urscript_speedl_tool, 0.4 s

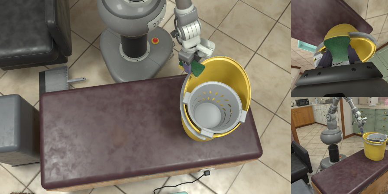R 196 1035 506, 20 97 -16, 63 0 78, 47. Camera 1368, 0 94 34, 100 0 0

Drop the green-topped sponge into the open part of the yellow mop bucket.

speedl(in_tool([-0.192, 0.144, 0.013, -0.13, -0.01, -0.51]), a=5)
rq_move(132)
